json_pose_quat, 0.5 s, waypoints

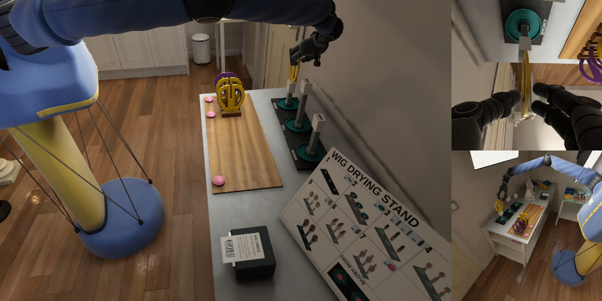R 1034 -270 1091, 14 71 -69, -97 25 6, 16, tips 0 -20 176, 15 18 178, -15 18 178. Base. Camera 335 -1175 1556, 25 69 -68, 93 -36 -2
{"arm": {"position": [1.034, -0.270, 1.091], "rotation": [0.295, -0.553, 0.734, 0.261], "gripper": 0.016, "thumb": [0.000, -0.020, 0.176], "index": [0.015, 0.018, 0.178], "middle": [-0.015, 0.018, 0.178]}, "base": [0.000, 0.000, 0.000]}

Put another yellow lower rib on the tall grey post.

{"arm": {"position": [0.983, -0.281, 1.106], "gripper": 0.017, "thumb": [0.000, -0.021, 0.176], "index": [0.015, 0.019, 0.178], "middle": [-0.015, 0.019, 0.178]}}
